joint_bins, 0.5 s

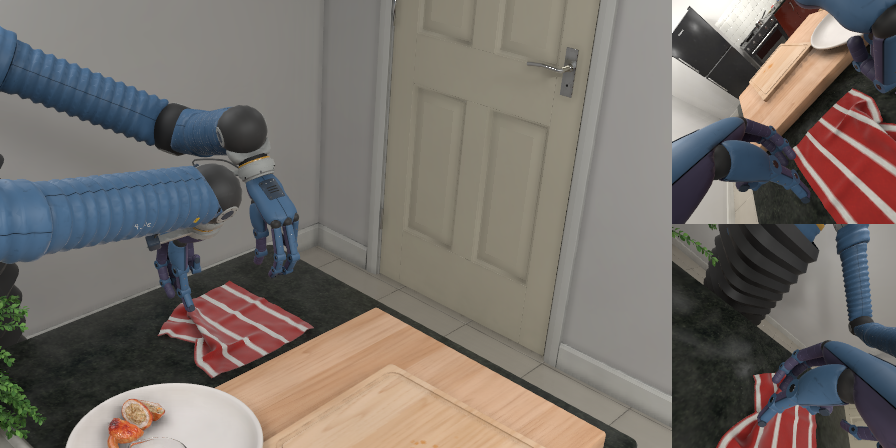R joints 99 54 -110 111 126 -66 -80, 573 -218 1016, 2 -3 -100, -57 82 -3, 38, tips 15 15 144, 24 68 142, 6 67 142, -9 32 70. L joints 60 20 -61 102 52 -78 20, 700 -93 1014, -2 3 -100, -67 74 4, 38, tips 15 -15 144, 24 -68 143, 6 -68 142, -9 -32 71. Torso joints 467. Camera 818 -1485 1777, 0 90 -44, 100 2 3

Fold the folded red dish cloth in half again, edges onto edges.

126 123 129 125 131 113 104 83 128 128 128 128 128 128 128 128 128 128 128 128 127 129 128 132 120 125 140 84 128 128 128 128 128 128 128 128 128 128 128 128 129
